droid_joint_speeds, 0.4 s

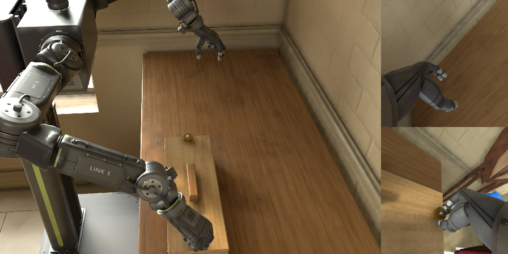R joints 46 103 -69 97 74 -33 36, 405 -605 109, 0 1 -100, 89 -45 0, 9, tips 7 25 103, 13 56 104, 6 37 58, -9 34 53, -18 34 48. L joints 100 45 -100 120 59 -71 75, 510 111 193, 0 0 -100, -99 12 0, 60, tips 12 -3 104, 20 -75 106, 6 -76 105, -8 -34 55, -18 -33 50. Torso joints 742. Base. Camera 350 -1167 893, 6 78 -62, 100 -7 0

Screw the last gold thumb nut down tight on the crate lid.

[0.00, -0.01, 0.00, -0.01, 0.01, 0.00, -0.01, 0.74, -0.003, -0.039, 0.007, -0.004, 0.038, 0.008, 0.000, 0.000, 0.000, 0.000, 0.000, 0.000, 0.000, 0.000, 0.000, 0.00, -0.01, 0.00, -0.01, 0.00, 0.00, 0.00, 0.26, 0.000, 0.000, 0.000, 0.000, 0.000, 0.000, 0.000, 0.000, 0.000, 0.000, 0.000, 0.000, 0.000, 0.000, 0.000, 0.000, 0.000, 0.000, 0.002]
